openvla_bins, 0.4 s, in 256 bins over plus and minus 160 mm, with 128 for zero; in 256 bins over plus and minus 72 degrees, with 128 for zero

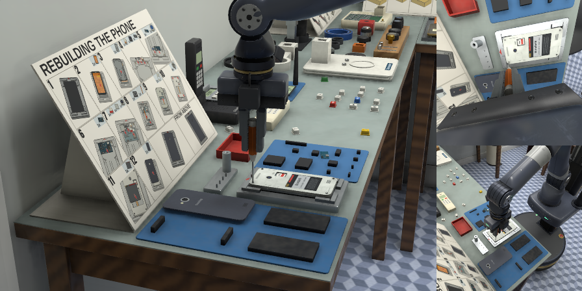R 59 -3 1128, 1 92 39, 98 7 -21, 13. Base. Camera 537, -2 -92 -39

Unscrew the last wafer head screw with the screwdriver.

130 128 129 126 50 95 0 128 128 128
